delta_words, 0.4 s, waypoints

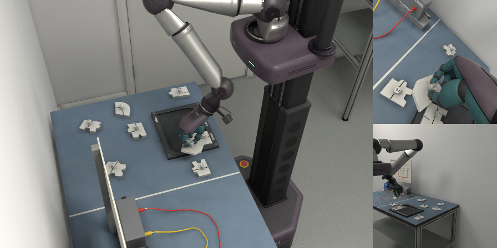R 25 1271 1077, 1 100 0, -92 0 -38, 2, tips 13 36 124, 19 61 124, 6 43 74, -10 40 66, -22 39 60. Camera 1378, 0 74 68, 100 0 0

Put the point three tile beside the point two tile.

R left 39 down 4 away 47 cw 36 close 2t501503499i500496499m500500499r500500500l500500500
